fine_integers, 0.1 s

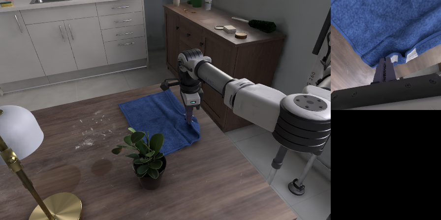R 629 -211 815, 0 0 -100, -23 -97 0, 3. Camera 914 356 1321, -26 -76 -60, -94 35 -3
62920,-21145,81512,31177,-3707,-29,309

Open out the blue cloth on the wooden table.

59952,-20072,83412,30869,-5739,-31,15
